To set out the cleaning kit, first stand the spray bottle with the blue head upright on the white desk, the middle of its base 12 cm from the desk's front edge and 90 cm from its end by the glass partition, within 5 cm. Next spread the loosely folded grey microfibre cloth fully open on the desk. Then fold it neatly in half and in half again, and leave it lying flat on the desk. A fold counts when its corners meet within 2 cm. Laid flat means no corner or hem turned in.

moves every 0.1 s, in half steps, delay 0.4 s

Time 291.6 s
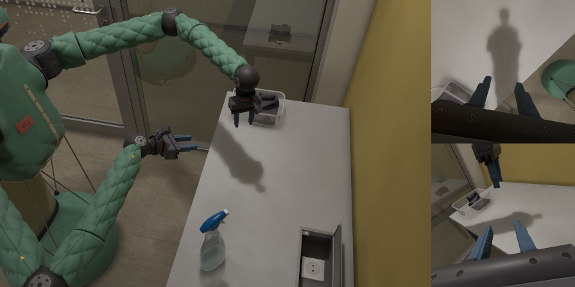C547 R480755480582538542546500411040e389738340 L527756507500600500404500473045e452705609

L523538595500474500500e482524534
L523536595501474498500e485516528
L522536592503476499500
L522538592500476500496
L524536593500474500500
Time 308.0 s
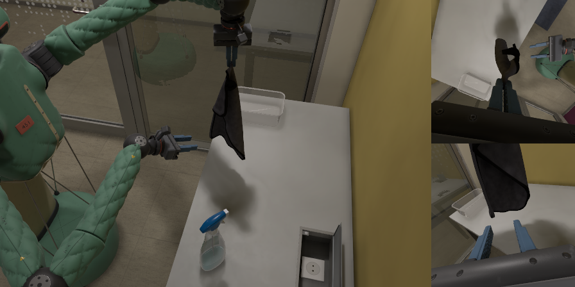C547 R480755480582538542546500411040e389739340 L512680495500600500400500496004e444662596

hold
hold
hold
hold
hold
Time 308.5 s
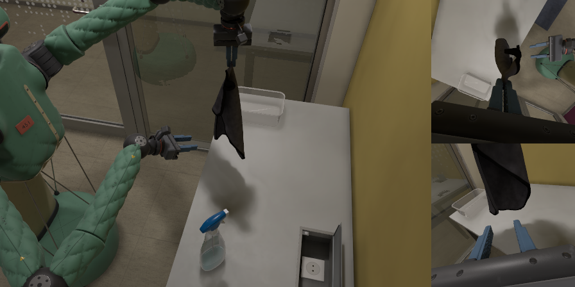C547 R480755480582538542546500411040e389739340 L512680495500600500400500496004e444662596

hold
hold
hold
hold
hold
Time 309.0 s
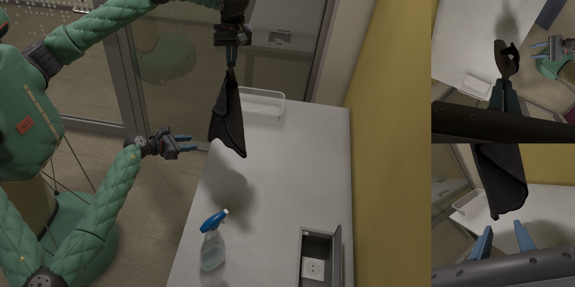C547 R480755480582538542546500411040e389739340 L512680495500600500400500496004e444662596

hold
hold
hold
hold
hold
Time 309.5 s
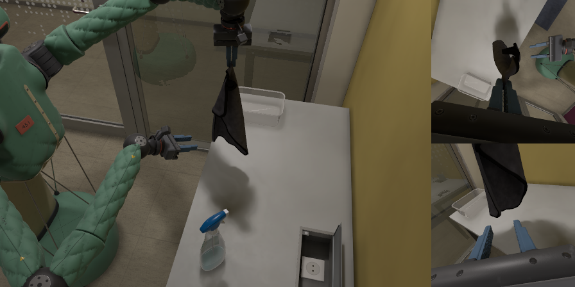C547 R480755480582538542546500411040e389739340 L512680495500600500400500496004e444662596

hold
hold
hold
hold
hold
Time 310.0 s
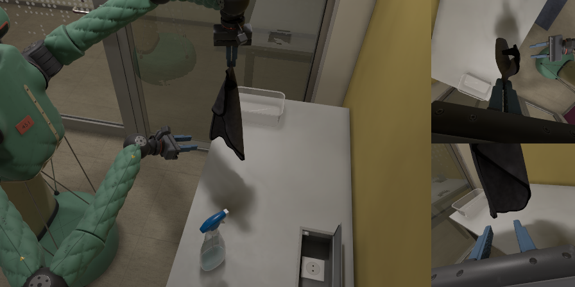C547 R480755480582538542546500411040e389739340 L512680495500600500400500496004e444662596

hold
hold
hold
hold
hold
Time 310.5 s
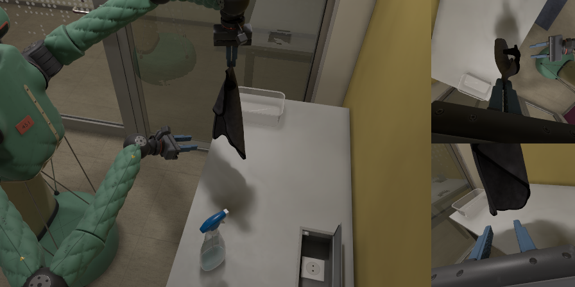C547 R480755480582538542546500411040e389739340 L512680495500600500400500496004e444662596

hold
hold
hold
hold
hold
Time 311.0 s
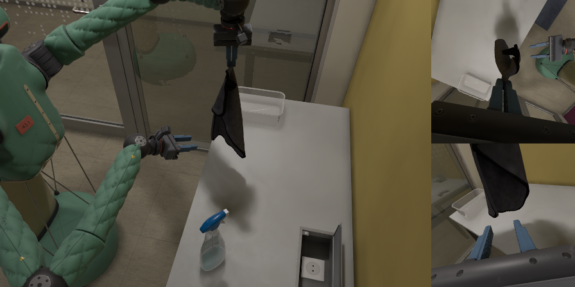C547 R480755480582538542546500411040e389739340 L512680495500600500400500496004e444662596

hold
hold
hold
hold
hold
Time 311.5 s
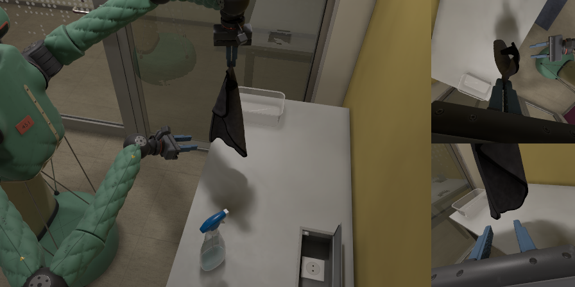C547 R480755480582538542546500411040e389739340 L512680495500600500400500496004e444662596

hold
hold
hold
hold
hold
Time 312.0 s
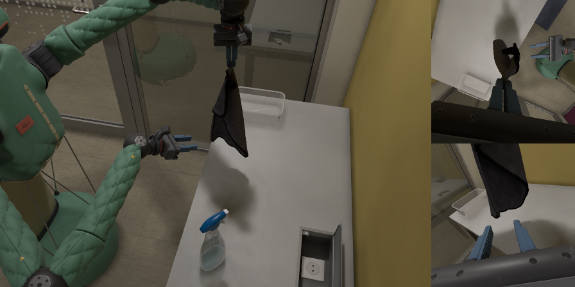C547 R480755480582538542546500411040e389739340 L512680495500600500400500496004e444662596

hold
hold
R518516526500488500500
R538534551500476500500
R547538555500480500500e537512538
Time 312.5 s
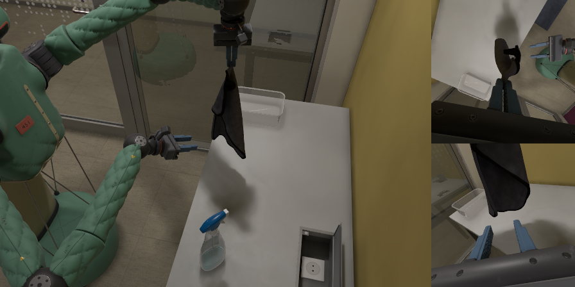C547 R480755480582538542546500411040e389739340 L512680495500600500400500496004e444662596

R545528545501488498500e535510537
R540520535
R536516529
R536514529
R535514526 L496496499
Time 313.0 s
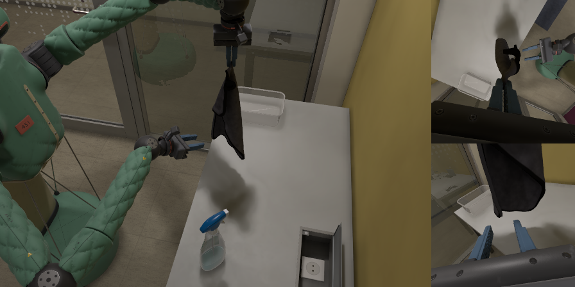C547 R486760488577538551556500417040e394740344 L512680495500600500400500496004e445662596

R521510517
R507504505
hold
R496496499500500500460
hold
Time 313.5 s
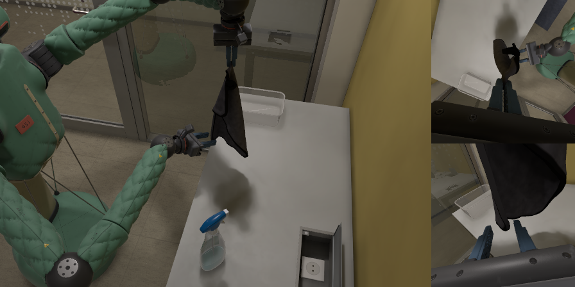C547 R497766496576537553557500418040e401743353 L512680495500600500400500496004e444662596

R498496499
hold
hold
hold
hold
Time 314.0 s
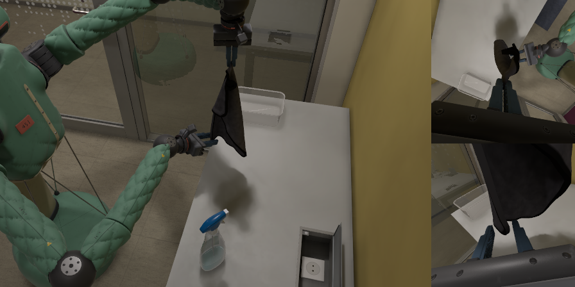C547 R498767497576537553557500418023e402744354 L512680495500600500400500496004e444662596

hold
hold
hold
R497496501
hold
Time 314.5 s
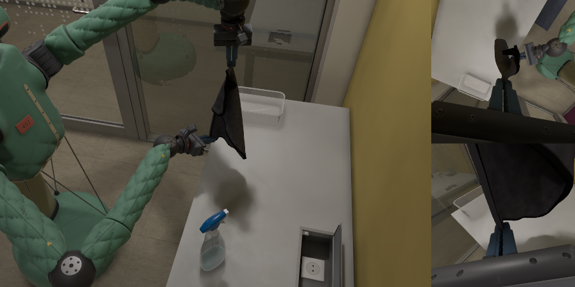C547 R498767497576537553557500418003e402744354 L512680495500600500400500496004e445662596

hold
hold
hold
R496496499 L496498500500498500500
R492492493494496504500 L492510510500484500500
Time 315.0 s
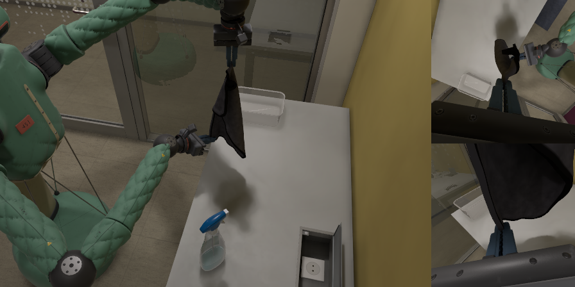C547 R498766497576537553557500418003e402744354 L512680495500600500400500496004e445662596

R487484484488492508500e505424487 L488524521500470500500
R484480481485490511500 L486530529500464500500
R484480481485490511500 L485530528500462500500e498514523
R484480481485490511500 L487530527500460500500e496510522
R484482481483490511500 L486530525500460500500
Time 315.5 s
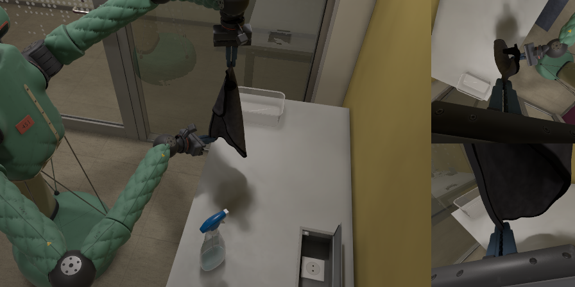C547 R498766497576538553557500418003e402742354 L512681495500600500400500494004e444662597

R483482478483488511500 L485530526500460500500
R482482480485488511500 L485530526500462500500
R482480480485490511500 L485530526500462500500
R484482481483490511500 L485528526500462500500
R485482479483490511500 L487528527500462500500e497512518
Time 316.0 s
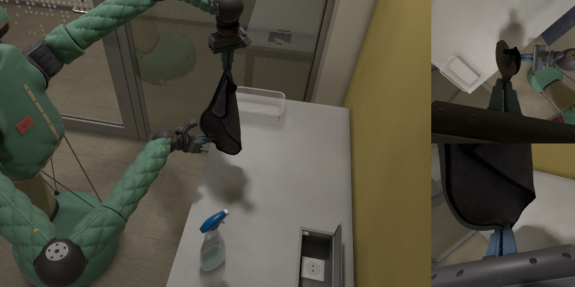C547 R494762492567552553565494424003e402719350 L509690503500600500409500458004e442664607

R483482478485490511500 L486530525500460500500e495510517
R480482479485490511500 L486530525500460500500e498514516
R482486480485490511500 L486532525500462500500e498516516
R485486479483490511500 L486532525500462500500e498514516
R485486479483488511500 L486532525500460500500
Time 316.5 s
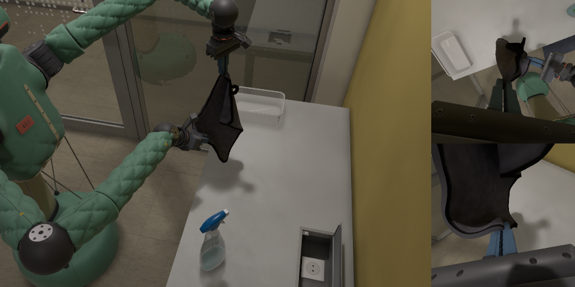C547 R490758487556566550572490432002e400699350 L506699510500600500429500429004e439668615

R483486478485490511500 L487532523500462500500
R483488476485490511500 L487532523500462500500
R483488476486490509500 L487532523500462500500
R485488479486490509500e503486510 L487532523500462500500e497512514
R485488479485490511500 L487532523500460500500e495510513
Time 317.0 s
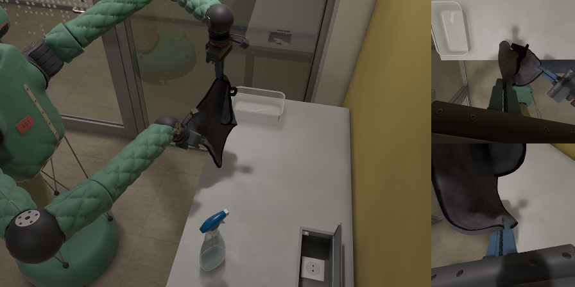C547 R487755482546576545579489439002e397687351 L503707516500600500456500410004e435670623

R483490478483490511500 L487530523500460500500e497512512
R483492476484490509500 L488534521500462500500e499518513
R486492475486490509500 L488534521500462500500e499518513
R486494475485490511500 L488536521500460500500e497516512
R485492477485490511500 L488534521500460500500
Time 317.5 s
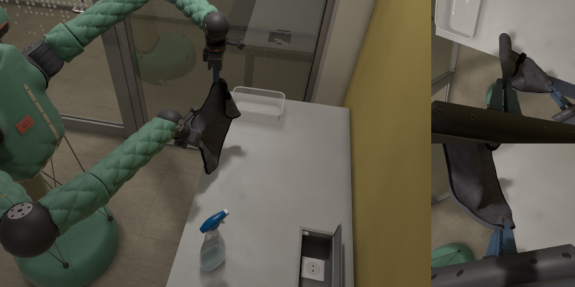C547 R483752476533587537585489449002e396682351 L500718524500600500494500400004e432673630

R485494477483490511500 L488534521500462500500
R484494474483490511500 L486534520500462500500
R483494476485490511500 L488534521500462500500
R486494475485490511500 L488534521500462500500
R486494475486490509500 L486534518500462500500e499514508
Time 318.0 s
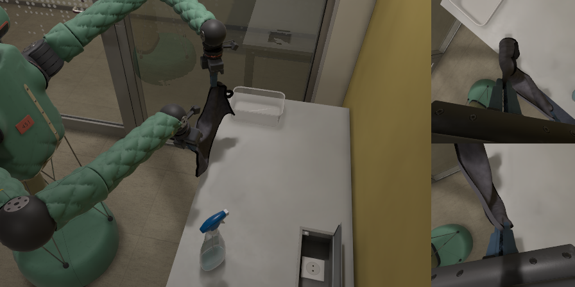C547 R479751470522594527590491458002e395678353 L498728530500600500529500404004e429676637

R486496475486490509500 L488536521500460500500e497510507
R486494475484490509500 L488534521500460500500
R485492477483488511500 L488534521500462500500
R485492477485488511500e514490520 L488536521500462500500
R487494478486490509500 L488534519500464500500
